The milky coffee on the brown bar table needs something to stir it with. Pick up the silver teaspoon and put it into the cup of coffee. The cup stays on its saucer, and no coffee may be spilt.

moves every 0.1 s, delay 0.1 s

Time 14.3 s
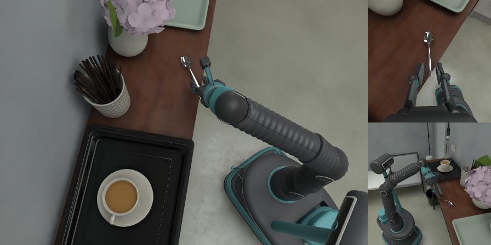C575 R509717339473577558590500543028e603723280

R497505505
R498505504
R499505504
R499505503
R499505502
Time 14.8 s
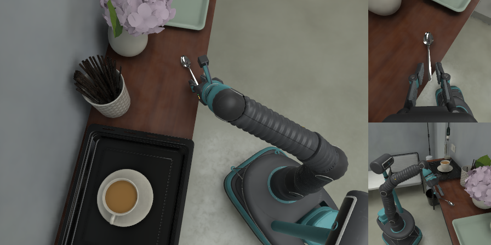C575 R508720342473577558590500543028e603723280

R500505502
R500504501
hold
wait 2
R500501501
R500502501
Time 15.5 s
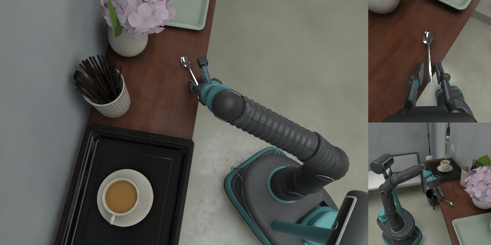C575 R508721342473577558590500543028e604723280

R500502501
R500502501
hold
hold
hold
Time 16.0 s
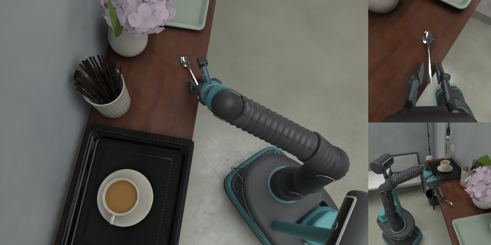C575 R508722343473577558590500543028e604723280

R500500500500500500472
hold
hold
hold
hold
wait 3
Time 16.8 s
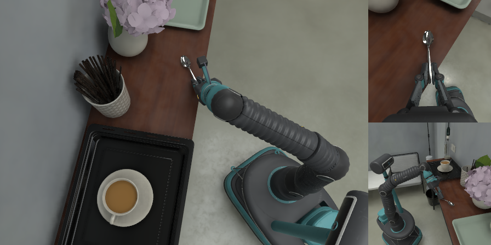C575 R508722343473577558590500543007e604723280

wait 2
R500498500
R500495500
R500490500
R500486500
R499483499
R499482497
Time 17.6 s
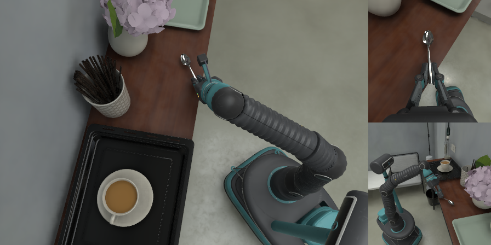C575 R508718342473577558590500543007e601723281

R499481496
R499482496
R498484496
R498486496
R497490497
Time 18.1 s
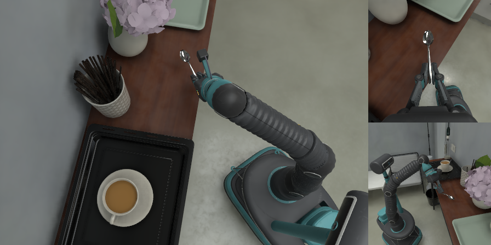C575 R507708340473577558590500543007e593725283

R498493498
hold
hold
hold
hold
R500500500499500501500
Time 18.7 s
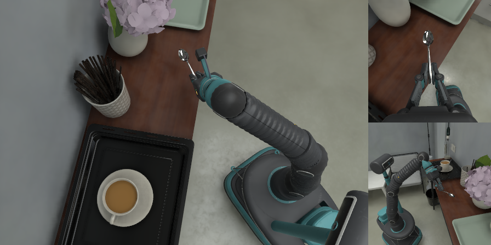C575 R506706339473577558590500543007e591726283

R498500498499500502500
R496499497499501503500
R495499496498501504500
R495500495498501504500
R494499494497500505500
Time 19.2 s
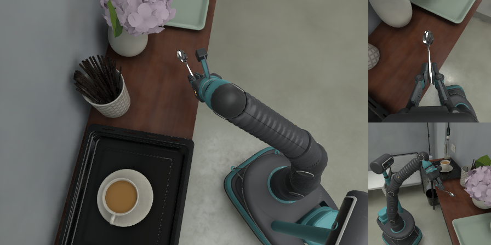C575 R505706338470577556591505542007e591726283

R492499493497500506500
R492499492496501507500
R492498491496502507500
R491498491496501508500
R490498490495501508500
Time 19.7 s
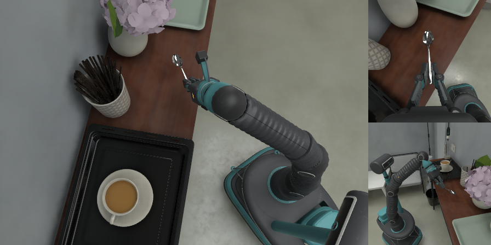C575 R501705334462576552590518539007e591726283

R491498489494501509500
R489498488493502509500
R490496486493502509500
R489496486493502509500
R489496486492502510500
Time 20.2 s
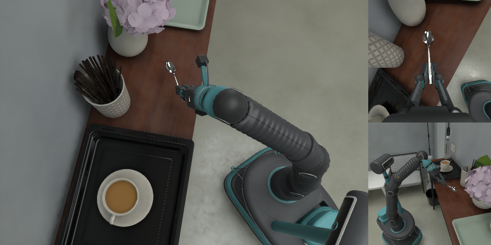C575 R495704327452575545587536533007e592726282

R489496485491502510500
R488496484491502511500
R488495484490502511500
R489494483489502510500
R490493482489502510500
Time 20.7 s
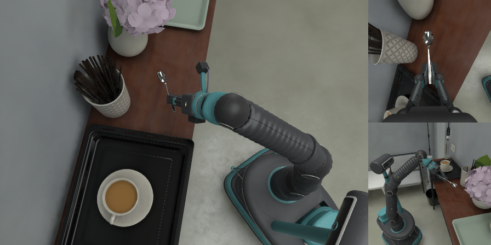C575 R489702319440572535580556522007e593725281

R490493481489502510500
R490494481488502510500
R490494480488502510500
R492493480487502510500
R492492480487502509500
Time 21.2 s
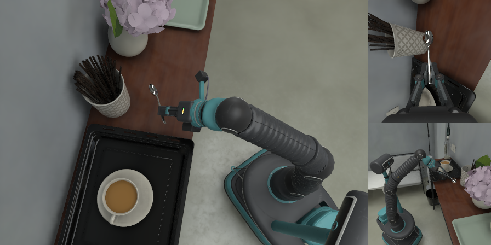C575 R484699309429566522569572504007e595724280

R492491480486502508500
R491491480486502508500
R492491481486502508500
R493490481486502508500
R495490481486502508500
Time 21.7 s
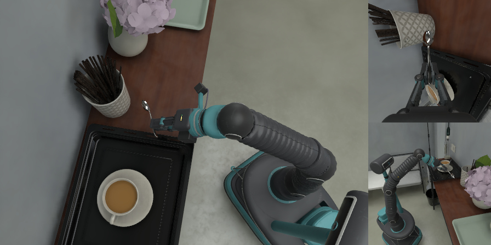C575 R479694298420560510557580482007e596724279

R496489482486501507500
R497489482485501506500
R497490483485501506500
R497490483486501506500
R498490484486501505500
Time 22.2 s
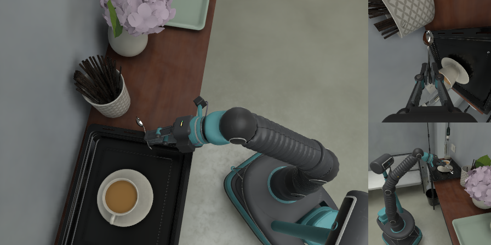C575 R477689289414551497547578459007e598724278

R497490485487501505500
R499490486487501504500
R499490486487500504500
R499491487488500504500
R499491489489500503500
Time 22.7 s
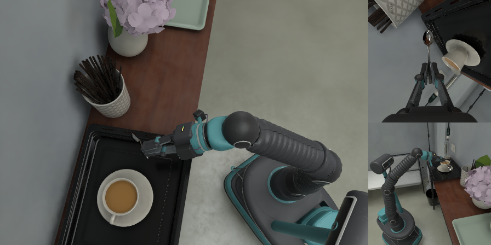C575 R476684281410542487541569440007e600724277

R499492490489500502500
R498492490490500502500
R499492491491501503500
R500492492492500502500
R501493493493500502500
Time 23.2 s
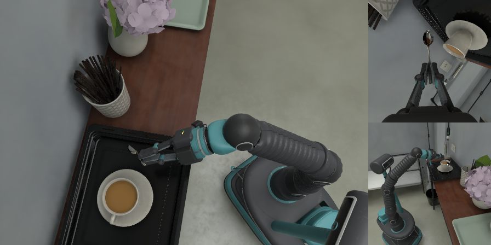C575 R476679275409536481538558428007e600723277

R501495494493500501500
R501496494495500501500
R500497496496500501500
R500498497497500501500
R501498499
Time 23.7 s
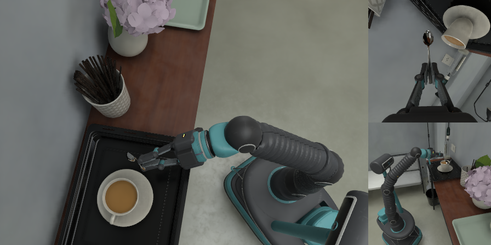C575 R476677272408532477537552423007e600723277

hold
hold
hold
R499499499499500500500
R499499497
R499498495498500500500
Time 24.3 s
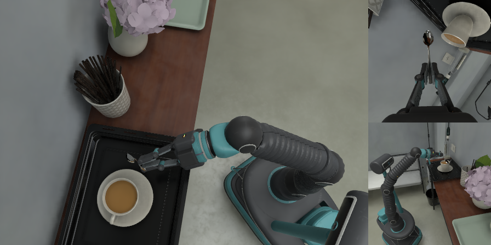C575 R476677272408531477537550422007e600723277

R500497493497500500500
R498497491496500500500
R497496489495500501500
R497496489494500501500
R498497489494500501500
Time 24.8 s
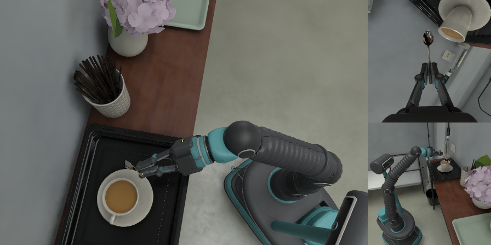C575 R475675267408529475536545419007e599724276

R498497488493500501500
R498497488492500501500
R498497489492500500500
R497498490492500500500
R497499491492500501500
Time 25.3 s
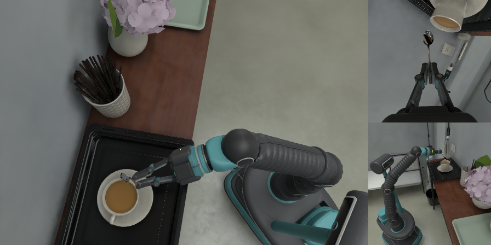C575 R474674261408525472536534413007e599724275

R497500492492500501500
R497501494491500501500
R497503495491500501500
R499504496492500501500
R499505498492500501500
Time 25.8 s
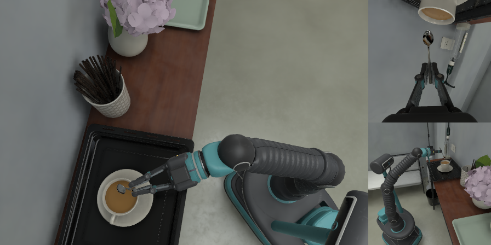C575 R472674258407519468536521409007e602723275

R499506499492500500500
R499507500492500500500
R500508501493500500500
R500509503494500501500
R500508503495500501500
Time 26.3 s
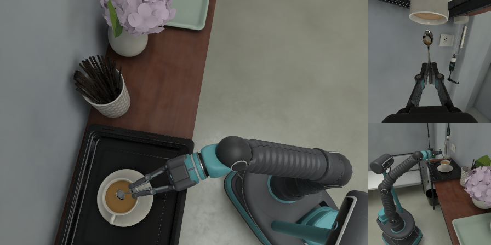C575 R471678258407514466535508407007e607722275

R500508503495500500500
R500508503495500500500
R501506503496501500500
R501503502
R500502501499500500500
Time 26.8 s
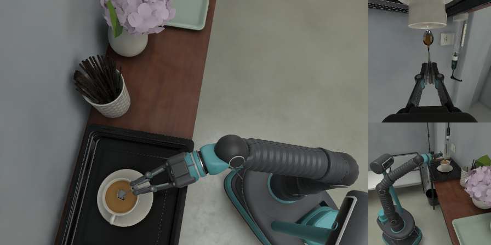C575 R471682259407511465535500406007e610722275

hold
hold
hold
R500501500
hold
R501502500
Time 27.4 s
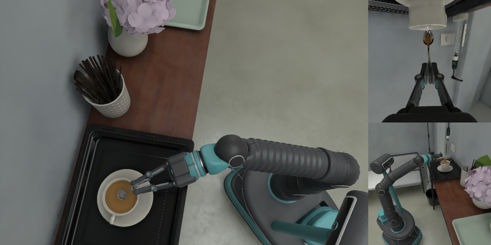C575 R471683259407511465535500406007e610722275

R501503500
R500505500500500501500
R500506500
R501506500
R501506501499500501500
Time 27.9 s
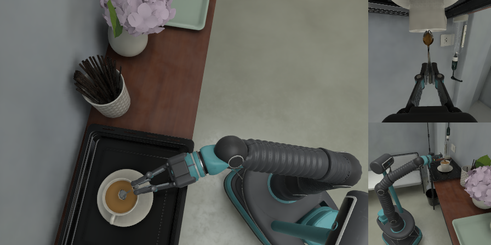C575 R471685259407510465535500406007e612722275

R500507501
R501508500
R501508500500500501500
R501508500
R500509500
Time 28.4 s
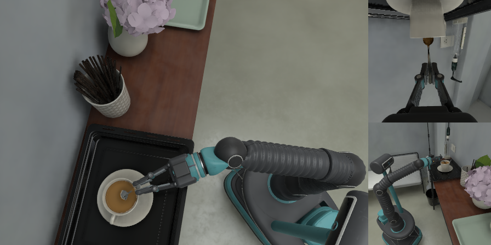C575 R472689259407508465535500406007e615722274

R500509500500500501500
R500509500
R500509500499500501500
R500509500499500501500
R500509500
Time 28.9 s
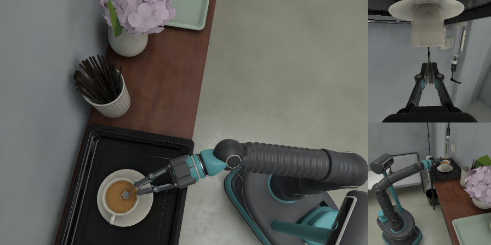C575 R472694259407506465535500406007e617722274

R501509500500500501500
R501508500
R500507501
R500507500500500501500
R500506500
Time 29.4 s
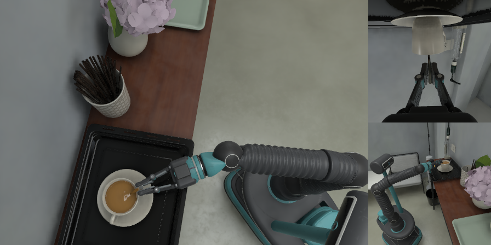C575 R472698259406505465535500406007e619722274

R501505500
R501505500
R500504500499500501500
R500502500
hold
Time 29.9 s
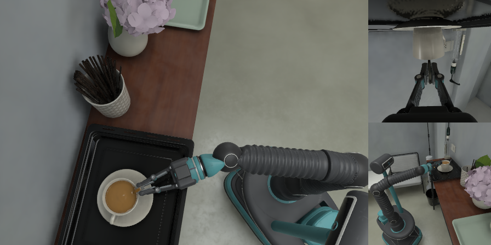C575 R472701259406503465535500406007e620722274

R501501500
hold
hold
hold
R500500500500500500538
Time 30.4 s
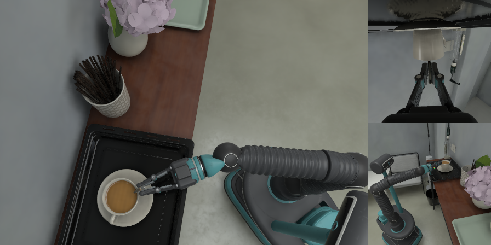C575 R472701259406503465535500406007e620722274

hold
hold
hold
hold
hold
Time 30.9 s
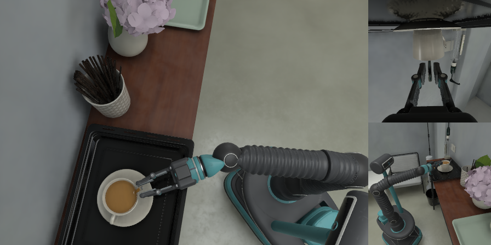C575 R472701259406503465535500406036e620722274

hold
hold
hold
hold
hold
